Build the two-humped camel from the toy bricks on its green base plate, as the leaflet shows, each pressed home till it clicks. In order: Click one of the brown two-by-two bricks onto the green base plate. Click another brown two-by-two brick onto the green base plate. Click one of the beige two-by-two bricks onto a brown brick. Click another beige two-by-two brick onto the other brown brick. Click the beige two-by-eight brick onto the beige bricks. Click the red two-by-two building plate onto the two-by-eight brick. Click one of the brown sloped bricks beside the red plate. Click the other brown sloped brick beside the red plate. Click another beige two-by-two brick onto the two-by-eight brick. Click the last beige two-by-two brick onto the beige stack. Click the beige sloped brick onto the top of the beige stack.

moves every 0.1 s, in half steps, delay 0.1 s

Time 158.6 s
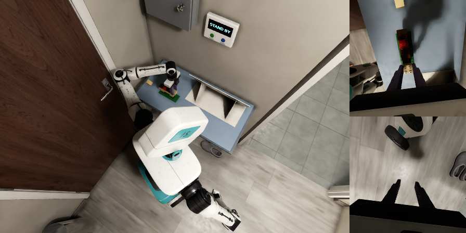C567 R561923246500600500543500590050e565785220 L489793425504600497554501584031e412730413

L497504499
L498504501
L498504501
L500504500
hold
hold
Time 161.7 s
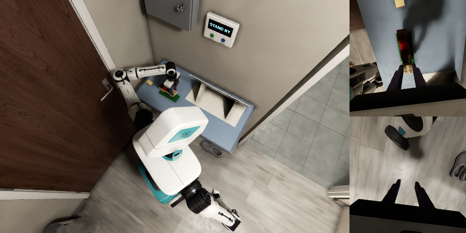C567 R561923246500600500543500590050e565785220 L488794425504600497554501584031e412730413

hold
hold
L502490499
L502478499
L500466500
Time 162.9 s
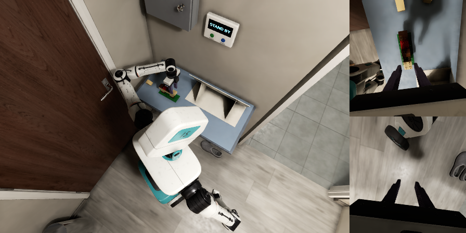C567 R561923246500600500543500590050e565785220 L488786425504600497554501584044e412729413

L494494529500504500505
L489492540500506500500
L485492549503506501500
L479496557503508501497
L470500563501510502500
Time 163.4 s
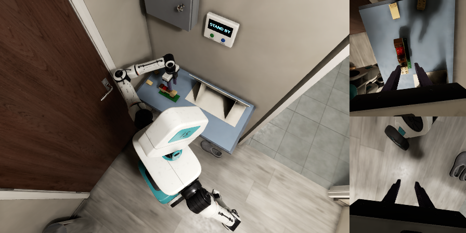C567 R561923246500600500543500590050e565785220 L486785433504600497558500582049e413729413

L463506567501512502500
L459512567504512502500
L456518569504510502500
L454520570503510501500
L456520569503512501500
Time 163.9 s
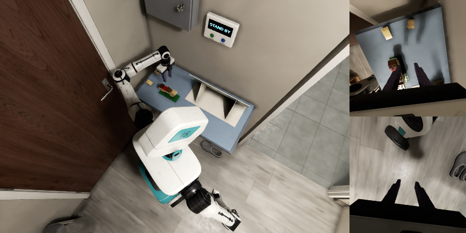C567 R561923246500600500543500590050e565785220 L476787451502600498566501575046e412729413

L456520567504512502500
L457522564504512502500
L459526563504512502500
L458530558501508502500
L458532554501506502500
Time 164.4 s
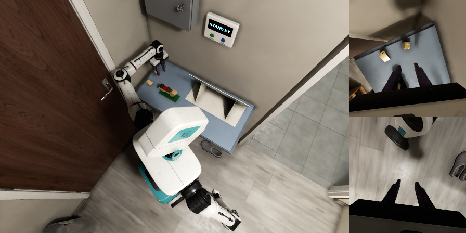C567 R561923246500600500543500590050e565785220 L464793469500600499574500567046e413731414

L463530546503506501500
L470530535503504501500e508500505
L478528525503502501500
L487524517
L493516507
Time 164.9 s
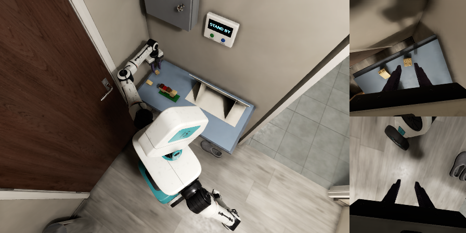C567 R561923246500600500543500590050e565785221 L454801481500600499577500564046e417732415

hold
hold
hold
hold
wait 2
L499506505
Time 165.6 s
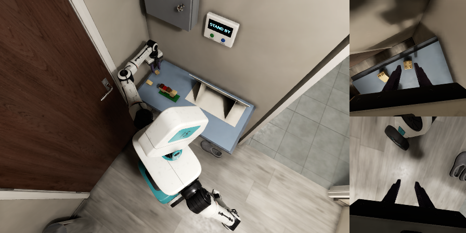C567 R561923246500600500543500590050e565785221 L453803481500600500577500564046e417733415

L496514509
L497522507
L497528502
L498524501
L500516500
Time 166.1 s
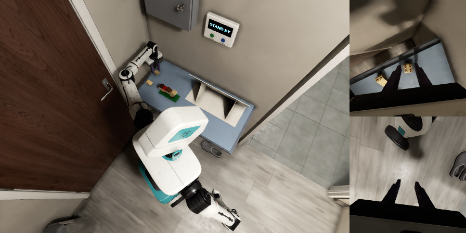C567 R561923246500600500543500590050e565785221 L452809483500600500577500564046e418734416

L502510499
hold
L500500500
L500498500500500500460
L500498500500500500460
L500500500500500500460
hold
L500500500
hold
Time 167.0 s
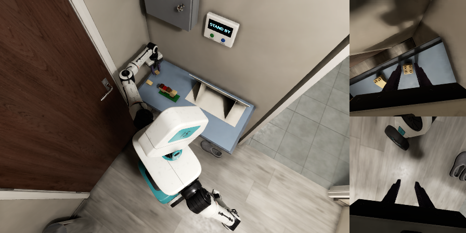C567 R561923246500600500543500590050e565785221 L453810483500600500577500564046e419734416

hold
L500500500500500500469
hold
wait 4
L502486496
L507472493
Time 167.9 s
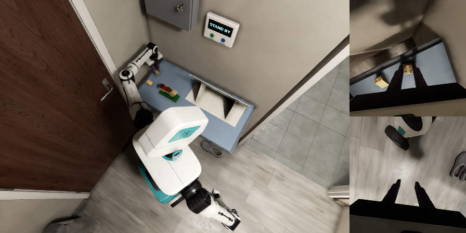C567 R561923246500600500543500590050e565785221 L453810483500600500577500564031e419734416

L514462484500498500500
L518458475500496500500
L527452467500494500500
L535448458498494501500
L538448451498494501500
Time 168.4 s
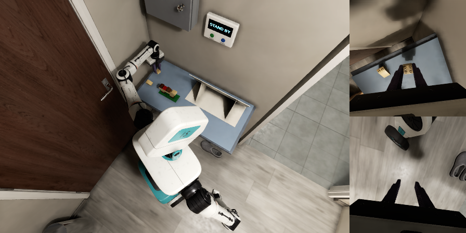C567 R561923246500600500543500590050e565785221 L457800477500600501575500566031e415731414

L541450444499492498500
L541456440497490499500
L541464437497490499500
L544472433497490499500
L544478431497488499500
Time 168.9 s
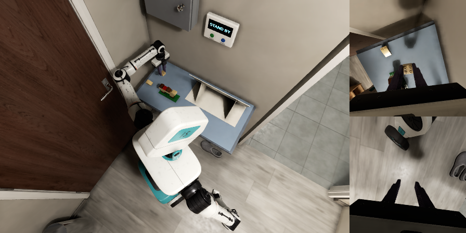C567 R561923246500600500543500590050e565785221 L468787462499600500570500572031e412729413

L543482429497488499500
L543484429500488500500
L542486430500488500500
L542490430497488499500
L537498430497490499500
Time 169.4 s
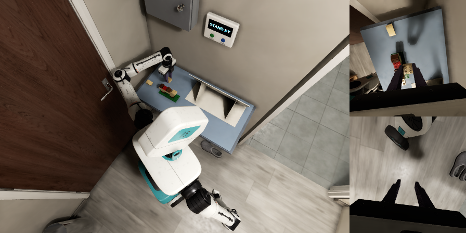C567 R561923246500600500543500590050e565785221 L480782443499600501561500579031e413729413

L532506434498492501500
L524514443497494499500
L516522457497496499500
L509526473
L505526485
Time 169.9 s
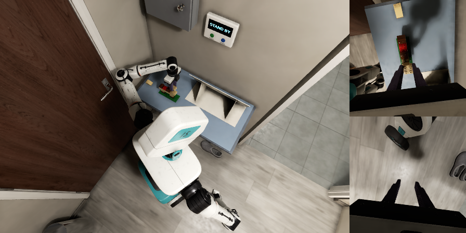C567 R561923246500600500543500590050e565785221 L488784427499600500555501583031e415730415

L500516493
hold
L500500500
hold
hold
hold
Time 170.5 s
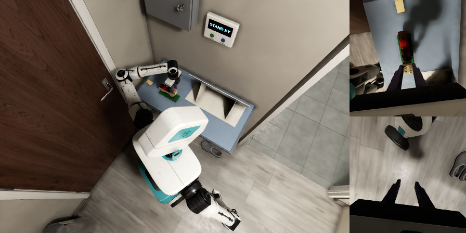C567 R561923246500600500543500590050e565785221 L489788425499600499555501584031e415731414

hold
L499500503
L497500502
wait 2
L500502500
hold
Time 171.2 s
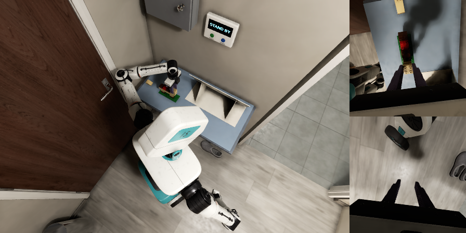C567 R561923246500600500543500590050e565785221 L488788425500600499555501583031e415731414

hold
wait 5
L498500501502498499500
L498502501
L497502499500500500500
L500504500
